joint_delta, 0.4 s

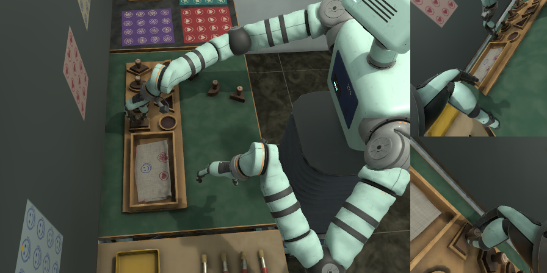R joints 73 23 -43 55 55 -77 63, 707 -107 63, 0 1 -100, 100 -2 0, 17, tips 13 22 105, 18 52 106, 3 50 105. L joints 45 52 -28 129 80 -110 81, 473 174 137, 0 0 -100, -97 26 0, 81, tips 13 10 103, 18 -89 104, 3 -90 106. Torso joints 205. Base. Camera 581 623 1095, -7 -53 -85, -100 9 3

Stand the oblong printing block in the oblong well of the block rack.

R500499500498500501498506t500497500i500504500m500504500 Lt500500501i500500500m500500500 B500500500
